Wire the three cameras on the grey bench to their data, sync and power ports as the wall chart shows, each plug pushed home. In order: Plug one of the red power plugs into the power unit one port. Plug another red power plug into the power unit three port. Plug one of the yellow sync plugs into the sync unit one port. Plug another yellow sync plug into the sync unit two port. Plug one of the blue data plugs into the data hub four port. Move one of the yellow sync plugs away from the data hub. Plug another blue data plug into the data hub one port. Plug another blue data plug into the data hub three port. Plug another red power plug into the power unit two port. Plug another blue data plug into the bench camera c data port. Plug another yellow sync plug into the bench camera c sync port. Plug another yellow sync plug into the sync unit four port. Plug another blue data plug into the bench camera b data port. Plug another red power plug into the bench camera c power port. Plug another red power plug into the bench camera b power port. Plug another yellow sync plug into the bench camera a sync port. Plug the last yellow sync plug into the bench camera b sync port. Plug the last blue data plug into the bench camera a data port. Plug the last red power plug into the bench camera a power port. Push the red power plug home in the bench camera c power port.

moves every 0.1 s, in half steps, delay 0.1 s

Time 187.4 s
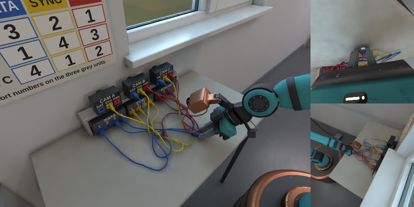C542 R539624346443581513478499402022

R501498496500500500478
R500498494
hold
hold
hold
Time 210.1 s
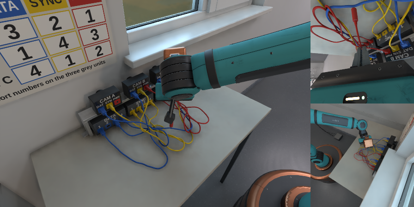C542 R512597365500579561400500500003

R512502479
R524508457500498500500
R534512433500496500500
R539514417500494500500
R542516412500492500500
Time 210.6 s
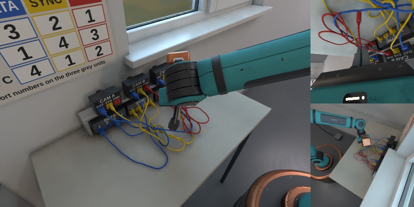C542 R516599358499579562400500498003

R543520409498492501500
R545522409497490499500
R544526411497490499500
R537542424499490498500
R530558442500490500500
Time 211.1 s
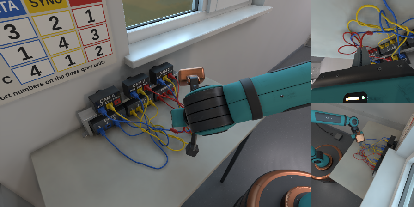C542 R523604341496579561400500492003

R516576472498492501500
R507586496498492501500
R500582508
R498570513500494500500
R499544509500496500500
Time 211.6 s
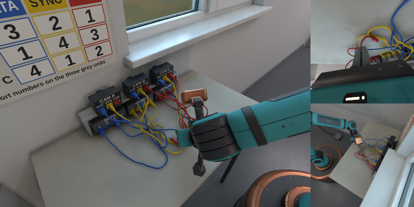C542 R525619339493579561401501487003

hold
hold
hold
hold
hold
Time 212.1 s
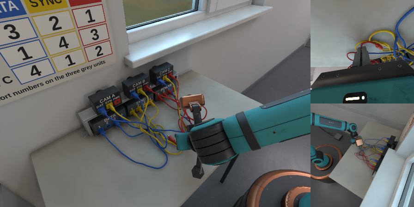C542 R525622339492579561401501486003

R502498499
hold
hold
R513494494500510500500
R524492488500520500500
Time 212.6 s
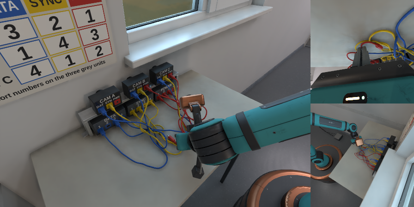C542 R525622339493579561401501487003

R534490483501532502500
R538492482501538502500
R538496480500540500500
R538500480500540500500
R538506480499538498500
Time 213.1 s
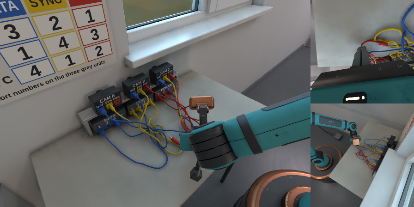C542 R531621336506579561400500510003

R538508482500536500500
R529508487500526500500
hold
hold
hold
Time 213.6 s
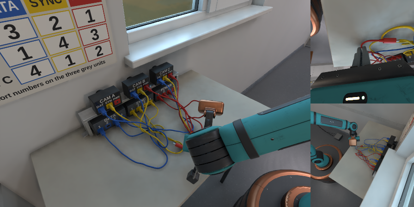C542 R536623334515579560403500525003

hold
R516498485
R527498471
R539498458499500498500
R544500453
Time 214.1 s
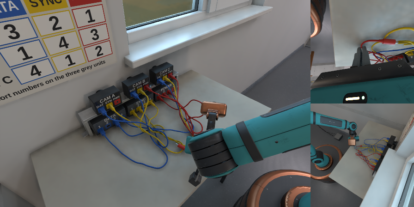C542 R539623331515579560403500526003

R544502453
R539504456
R528504470
R517502482
hold
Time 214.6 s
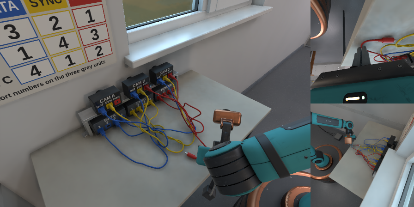C542 R545624324516579560403500526003

hold
hold
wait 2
R498496507500484500500
R494494514500468500500
R491492519500452500500
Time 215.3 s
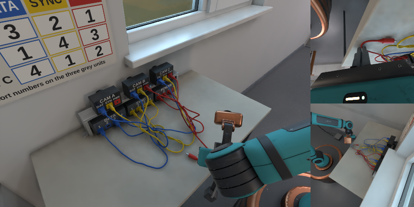C542 R545624324514579560403501523003

R490492522501444502500
R489494520501440502500
R491496518501440502500
R491496518501440502500
R491496518501440502500
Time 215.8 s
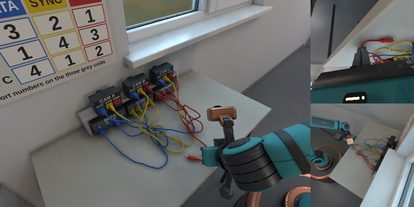C542 R543623328493579561401501487003

R489496520501442502500
R491498519501448502500
R494498514501462502500
hold
hold
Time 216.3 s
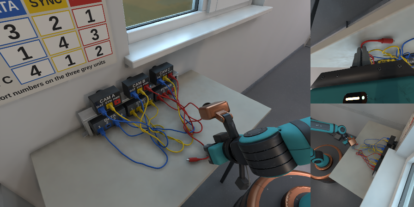C542 R541624331473579555410501456003

hold
hold
hold
R502498499500500500519
hold
hold
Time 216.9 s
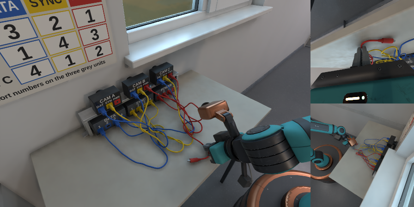C542 R541624332471579555412500453017

hold
R499486496
R493466492
R490456487501488502500
R485460484503466503500
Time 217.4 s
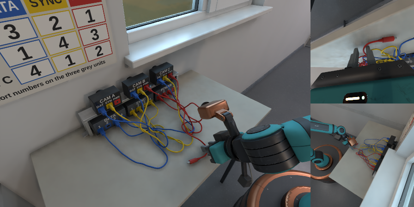C542 R540621331471579555412500453022

R486472483506446505500
R486482483506432505500
R488490483506426506500
R488492483504424507500
R489494485504428507500
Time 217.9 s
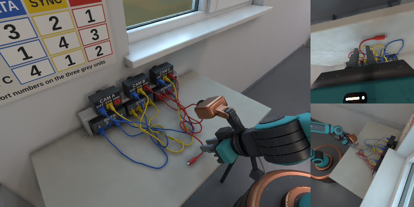C542 R537617328452577543434501425022

R492492488502438508500
R493492490502448508500
R493494492502456508500
R496494493502460508500
R496494493502464506500
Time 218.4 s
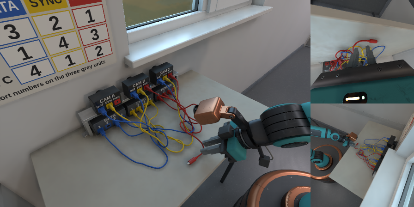C542 R536617326437574522466500406022

R496494493502464506500
R496496493502466506500
R493496492502464506500
R493496490502462506500
R492496488500456506500
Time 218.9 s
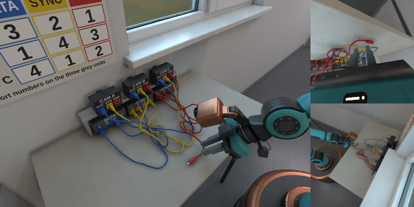C542 R535616325431572508489500401022

R489496485500456506500
R480496475500462506500
R474498470499470504500
R478500476
hold
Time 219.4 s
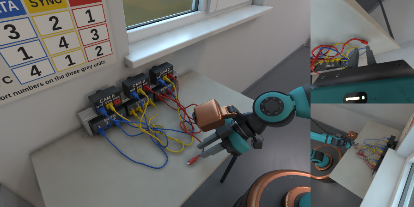C542 R531616321429570491513500401022

hold
hold
R501498497
hold
R501498497501496502500
R497498497501490502500
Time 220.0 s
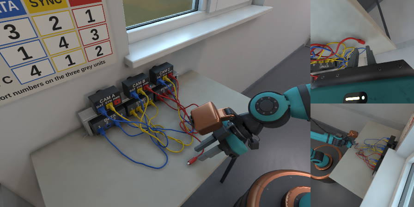C542 R530617320429570488516500401022

R494500495501480502500
R490500495500470500500
R490502495500462500500
R489504493500456500500
R490508495498454501500
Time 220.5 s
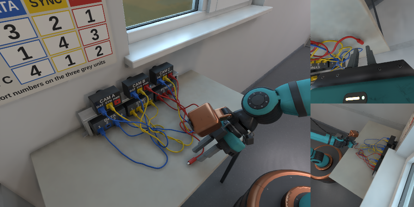C542 R529617319432569476534500406022

R490512495498454501500
R491518497498460501500
R492528496500472500500
R497534497
R499526498
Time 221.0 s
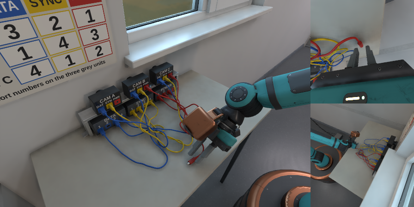C542 R527621319440569460555500416022

hold
hold
hold
hold
R502498499500500500478
hold
